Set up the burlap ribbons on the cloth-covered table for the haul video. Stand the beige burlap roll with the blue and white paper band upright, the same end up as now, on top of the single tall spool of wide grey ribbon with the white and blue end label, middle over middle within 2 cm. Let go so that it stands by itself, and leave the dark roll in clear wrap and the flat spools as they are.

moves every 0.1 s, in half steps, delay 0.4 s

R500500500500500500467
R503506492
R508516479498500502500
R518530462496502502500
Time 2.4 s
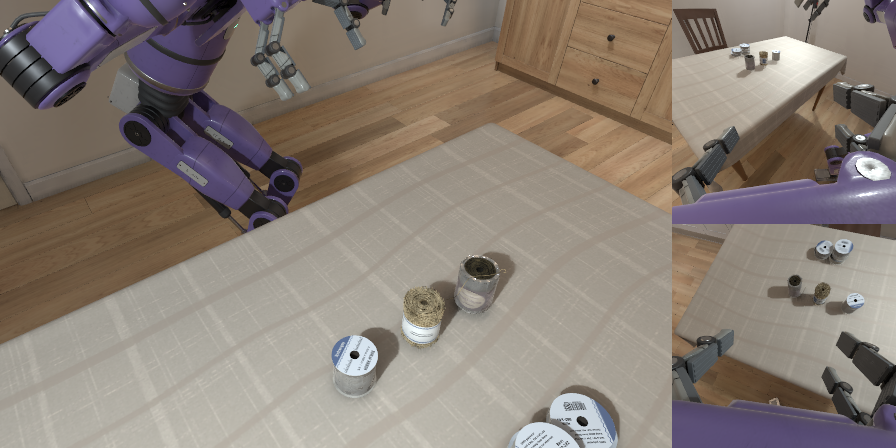C542 R494580424545586476430517430128e394572414 L543599540479540411404473510128e507622645

R525540446494504501500
R530548437492504501500
R533552433492502501500
R531554429492502501500
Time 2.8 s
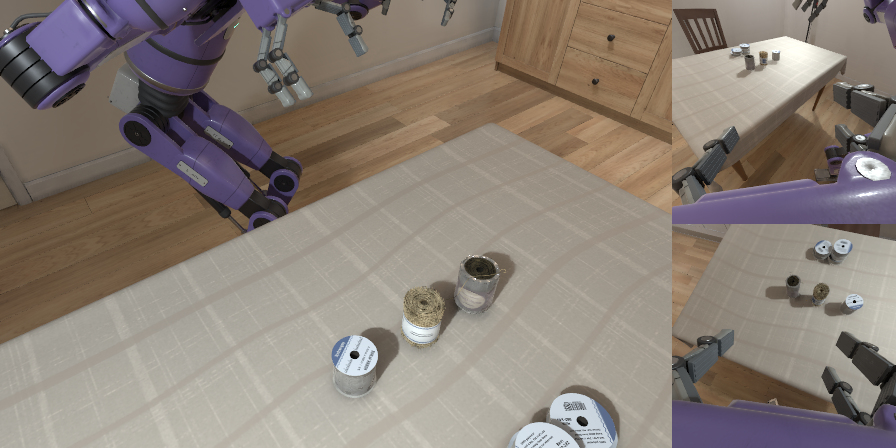C542 R496583421545586475430516430124e394572414 L543599540479540411404473510128e507622645

R529558428490504501500
R529558428490504501500
R529558430492504501500
R531560433492504501500
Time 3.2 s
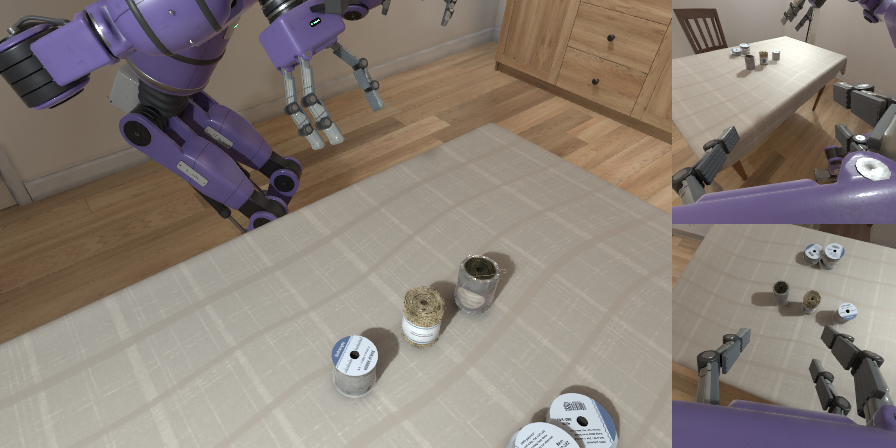C542 R503594407543585470429512431095e394572414 L543599540479540411404473510128e507622645

R532562437490504501500
R532564441490504501500
R533566445490502501500
R531564453492502501500
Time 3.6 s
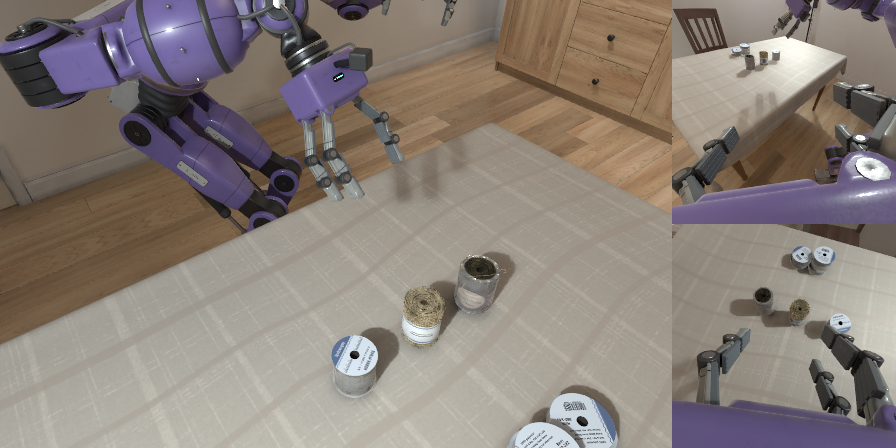C542 R509607391540584464427506432095e397572413 L543599540479540411404473510128e507622645

R526556462494502501500
R519546472494502501500
R514534481
R509518489498502500500
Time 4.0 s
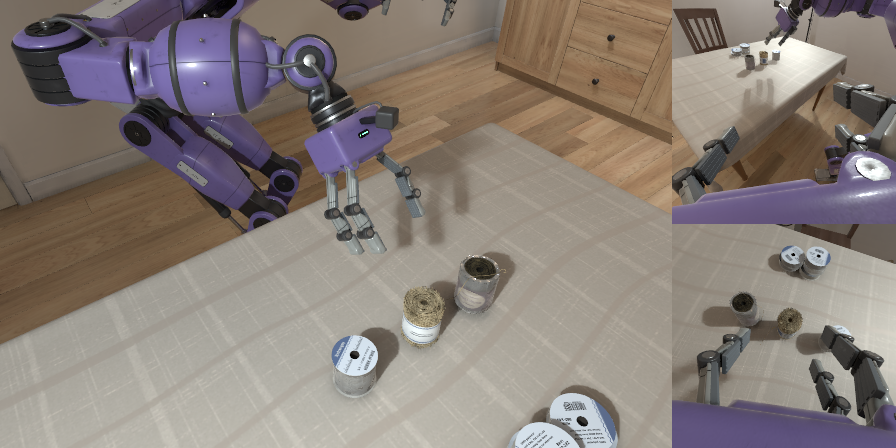C542 R516621379538582457425500434095e404569411 L543599540479540411404473510128e507622645

R502506496
hold
R500500500
hold
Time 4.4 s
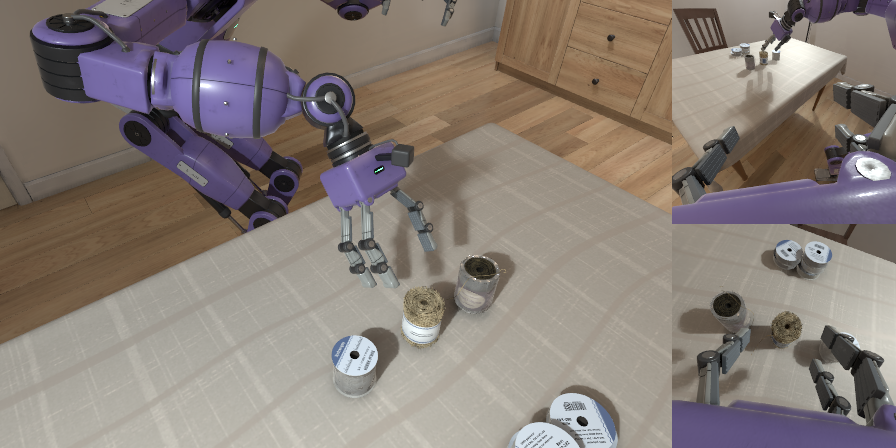C542 R520630373536581454424497435095e411567409 L543599540479540411404473510128e507622645

R505510494
R509526487
R516542477e531488495
R521554470498498500500e543480494
R521554472
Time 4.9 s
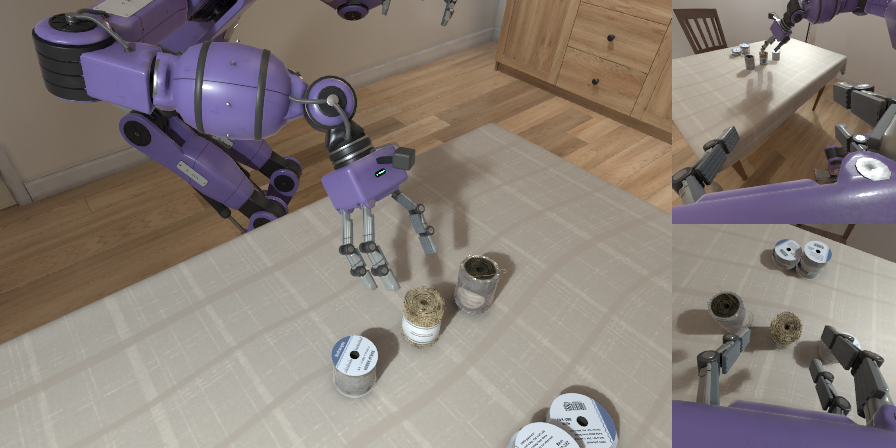C542 R520631373536581454424497435095e411567409 L543599540479540411404473510128e507622645

R518548478
R513538485
R509526489
R505514492
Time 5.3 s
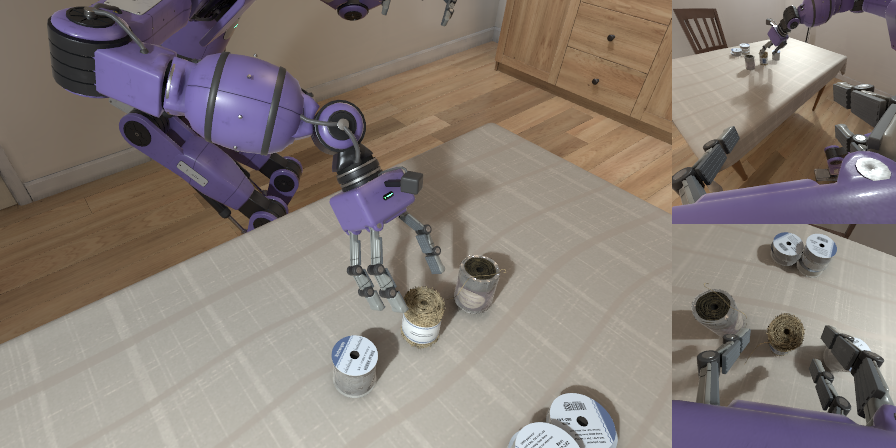C542 R524639368536581454424497435095e418564408 L543599540479540411404473510128e507622645

R502506498
hold
hold
R498500500500500500460
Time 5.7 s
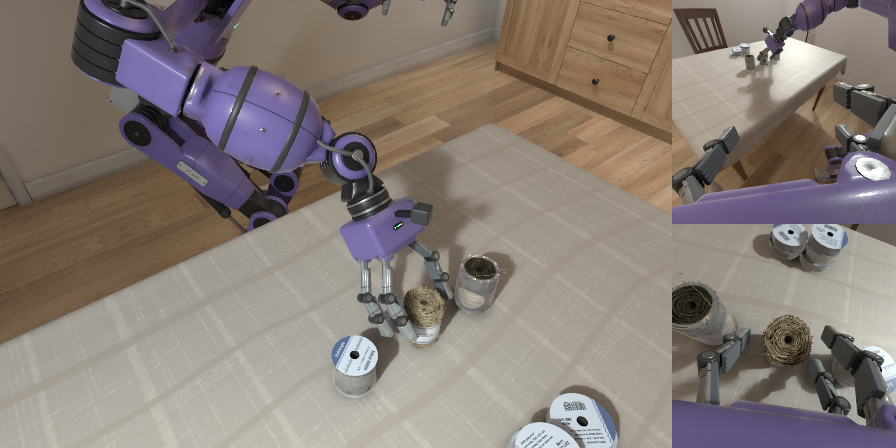C542 R527648364537580453424497435095e427561408 L543599540479540411404473510128e507622645

R498500500500500500460
R500500500500500500460
hold
R500500500500500500460
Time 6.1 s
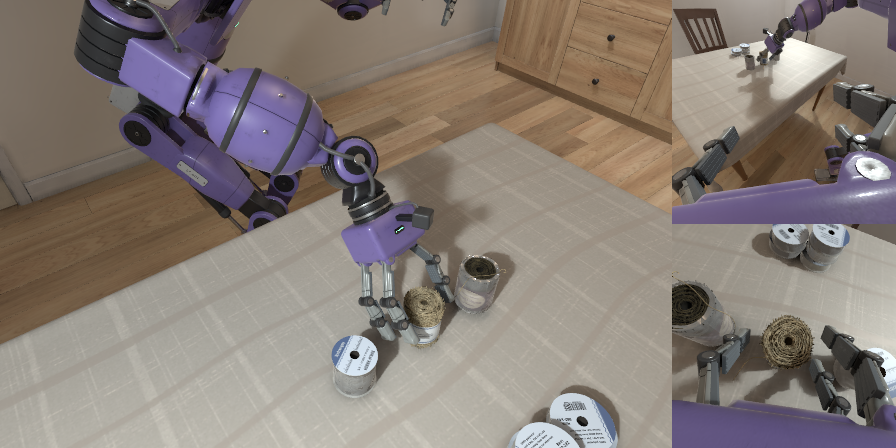C542 R527648364537580453424497435095e428561408 L543599540479540411404473510128e507622645

R500500500500500500460
R500500500500500500460
R500500500500500500490
R500500500500500498490
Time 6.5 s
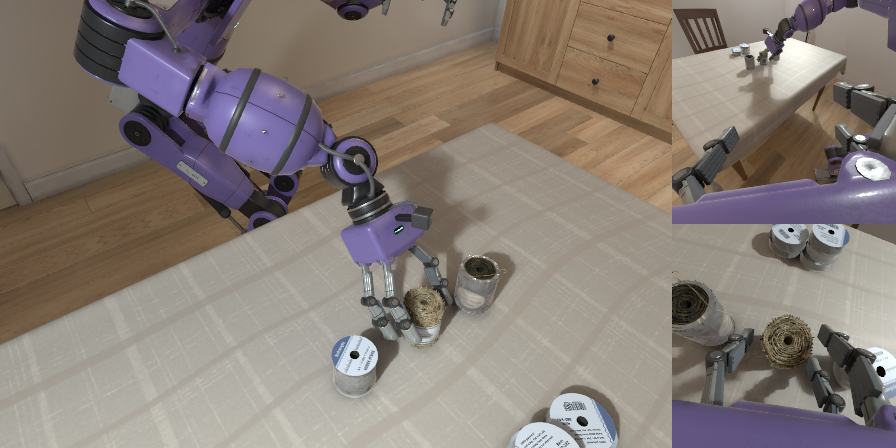C542 R527648364537580453424497435079e427561408 L543599540479540411404473510128e507622645

R500490500500500498490
R498474498
R494454497500504500500
R486436495502510500500
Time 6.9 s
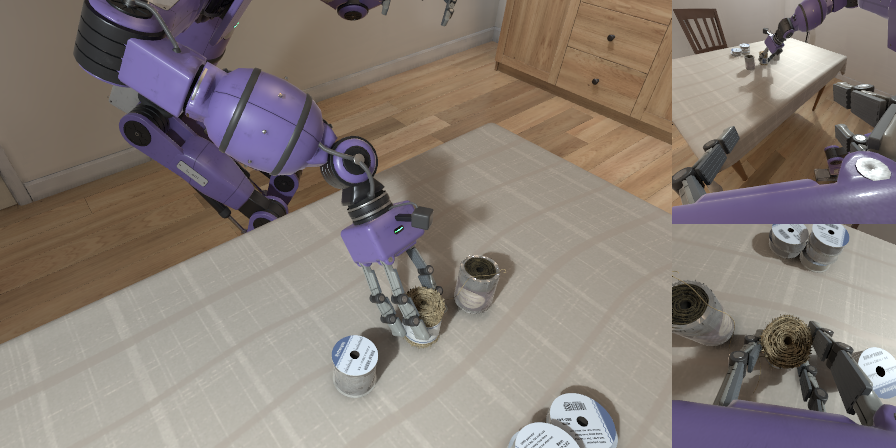C542 R527648364537580453424497435055e427561408 L543599540479540411404473510128e507622645

R472430481502514500500
R455434464500516500500
R441452450500516500500
R429476443500518500500
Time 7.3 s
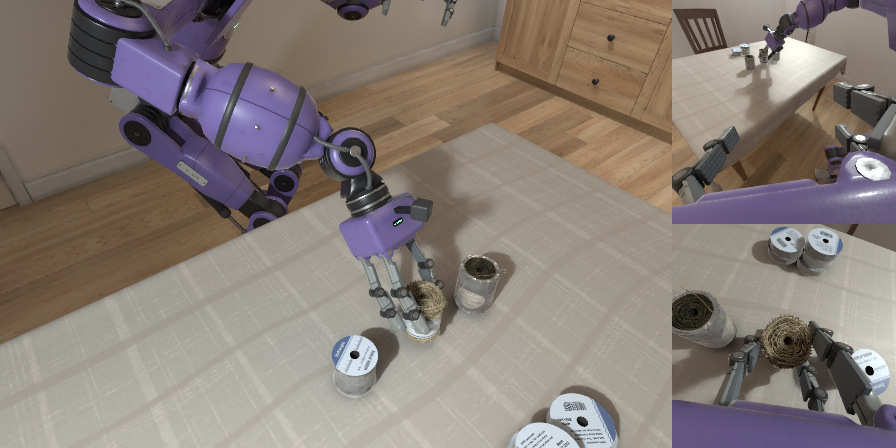C542 R527643363537580453424497435055e424561408 L543599539479540411404473511128e507622645

R431496445498518500500
R440510454498514502500
R455514467500510502500
R468512477500506500500
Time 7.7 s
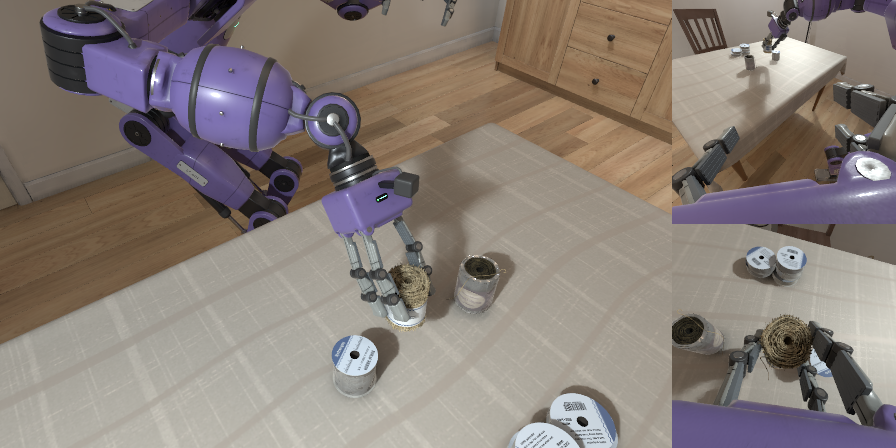C542 R517629357532581451417498444055e413565409 L543599540479540411404473511128e507622645

R481508486
hold
R500500500
hold
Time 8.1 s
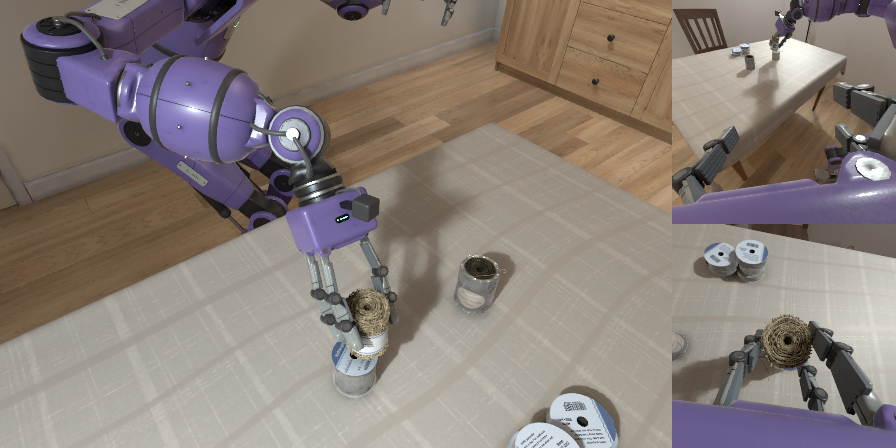C542 R504630347526581447412498453055e406569410 L543599539479540411404473510128e507622645

hold
R500502502
R500506502
R500508502
R500510502
R500510502
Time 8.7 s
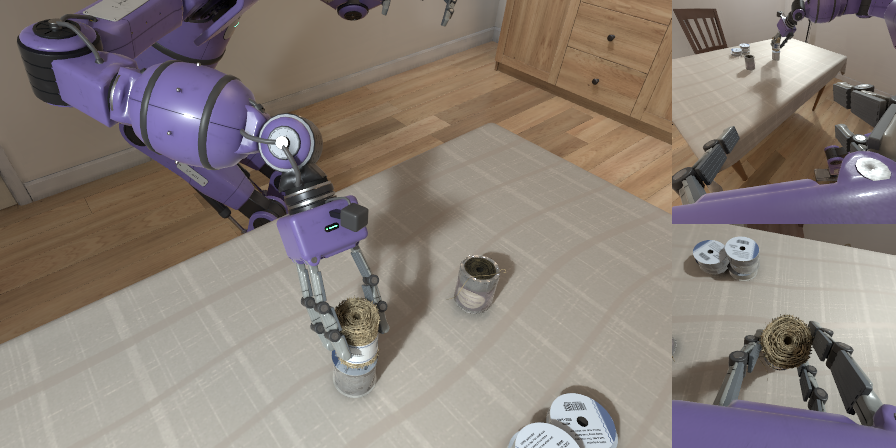C542 R502631345525581447411498454055e405569411 L543599539479540411404473510128e507622645

R500510500
R500510500
R500500500
hold
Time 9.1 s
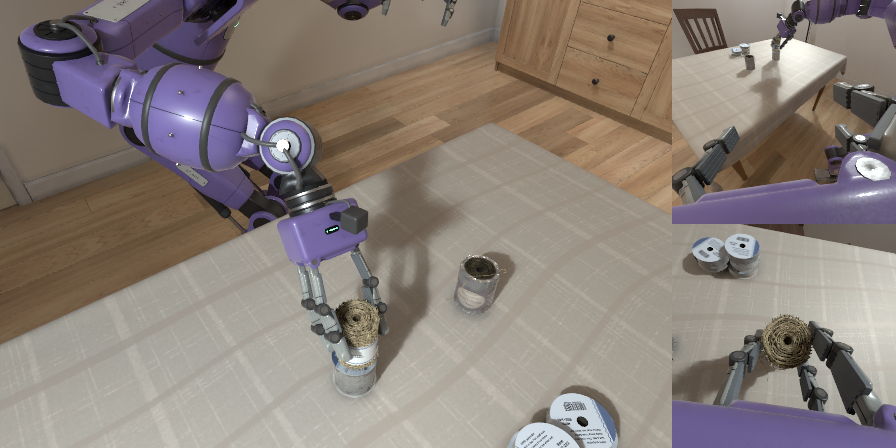C542 R502633345526581447411498454055e405570411 L543599540479540411404473510128e507622645

hold
hold
hold
hold
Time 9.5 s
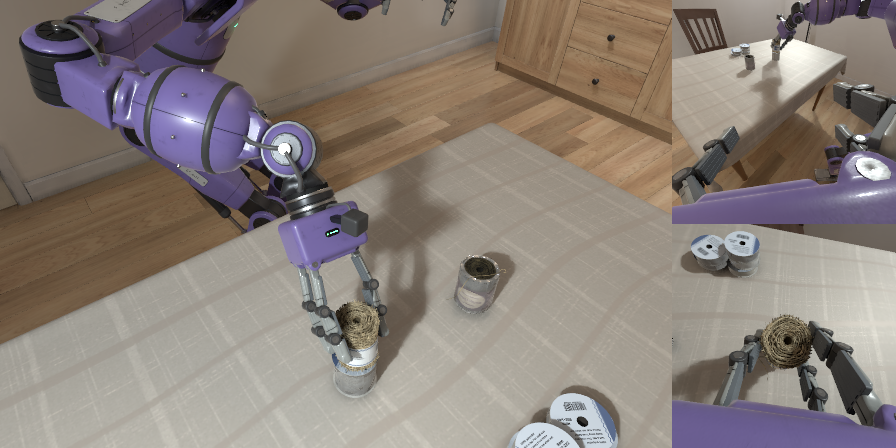C542 R502634345525581447411497454055e405570411 L543599540479540411404473510128e507622645

R500500500500500500540
R498500500500500500540
R498500500500500500540
R500500500500500500540
R500500500500500500540
R500500500500500500540
R500500500500500500529
hold
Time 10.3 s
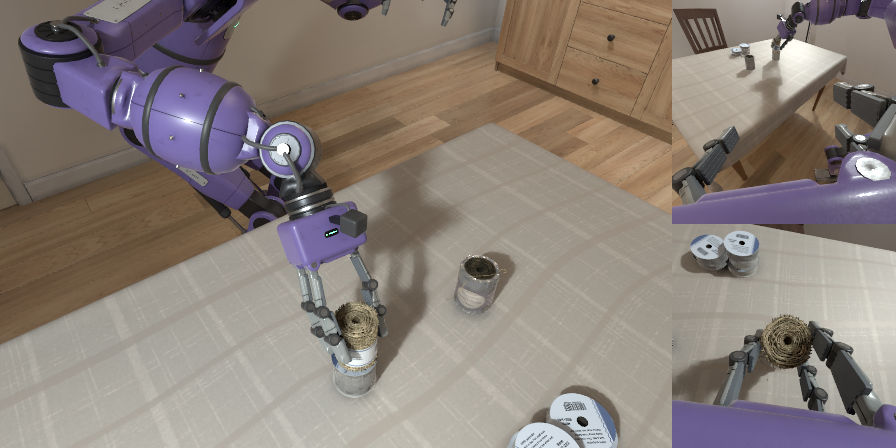C542 R502634345526581447411498454055e405570411 L543599540479540411404473510128e507622645

hold
hold
hold
R498492504
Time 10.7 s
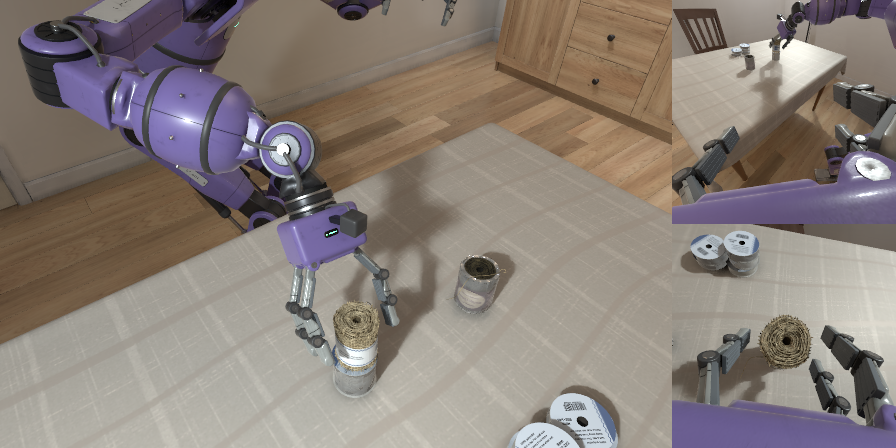C542 R502634345526581447411498454097e405570411 L543599540479540411404473510128e507622645

R495482512
R490468521
R487454529
R485440535
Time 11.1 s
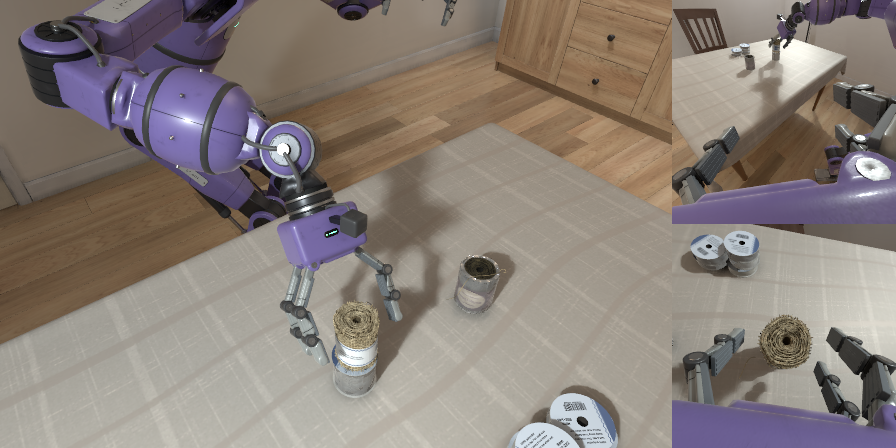C542 R502634345526581447411498454108e405570411 L543599540479540411404473510128e507622645

R480430538
R478430536
R481438530
R488450523
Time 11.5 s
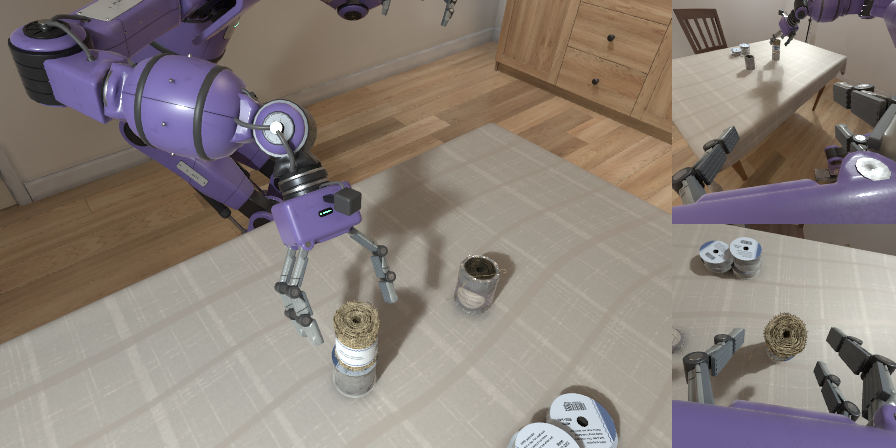C542 R500627350526581447411498454108e401570412 L543599540479540411404473511128e507622645

R492464515
R495478510
hold
hold
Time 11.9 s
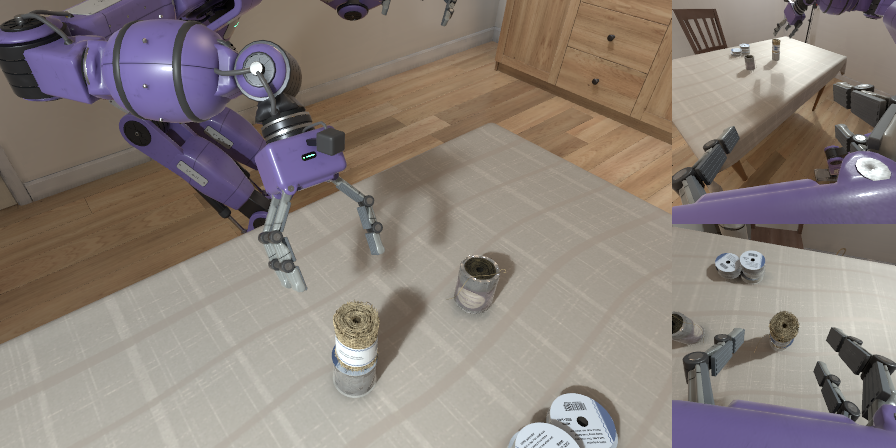C542 R495612357526581447411498454108e394569414 L543599540479540411404473511128e507622645

hold
hold
hold
hold
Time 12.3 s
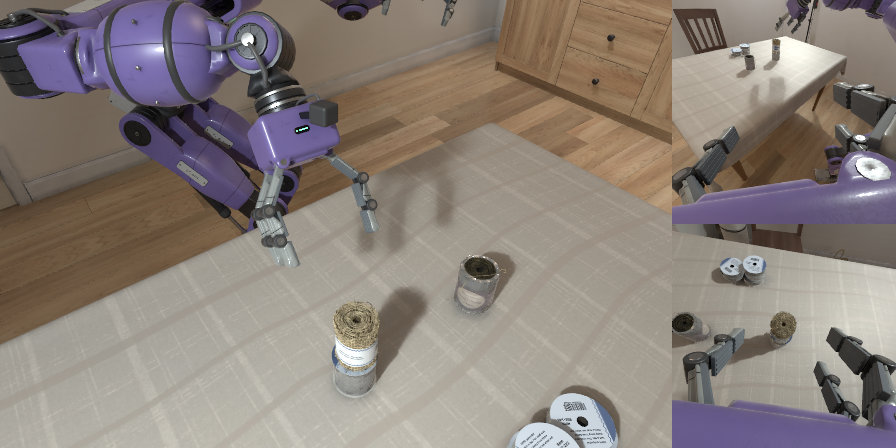C542 R494607360526581447411498454108e393569415 L543599540479540411404473511128e507622645

hold
hold
hold
hold
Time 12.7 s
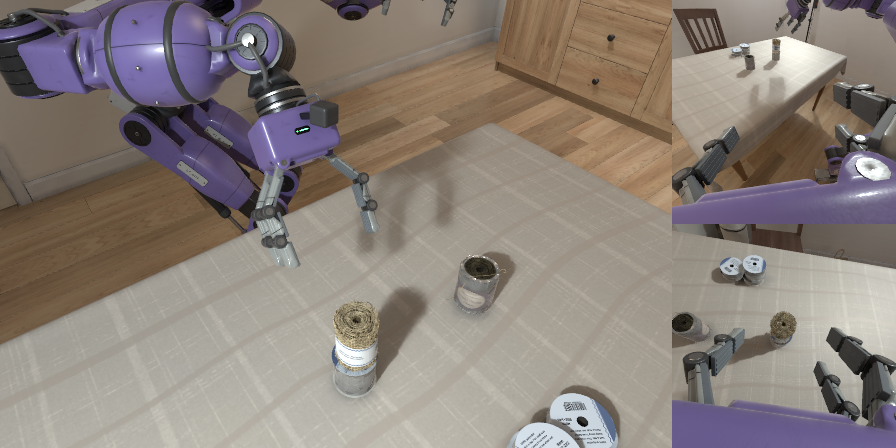C542 R494607360526581447411498454108e393568415 L543599540479540411404473510128e507622645

hold
hold
hold
hold
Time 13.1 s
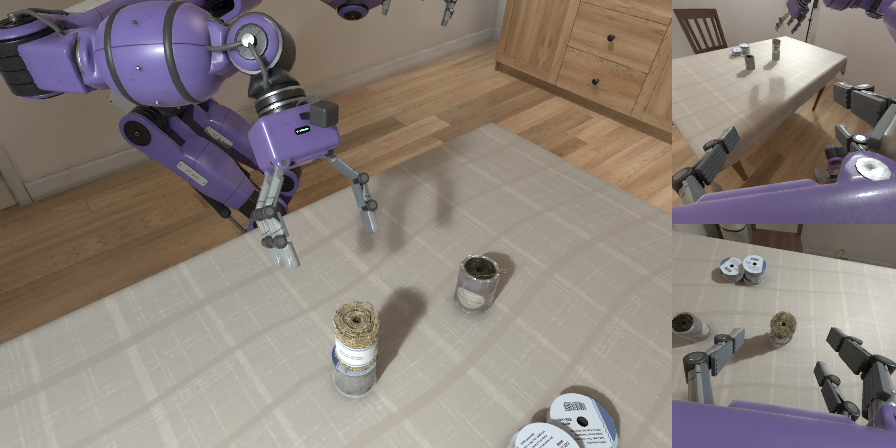C542 R494607360526581447411498454108e393568415 L543599540479540411404473510128e507622645

done
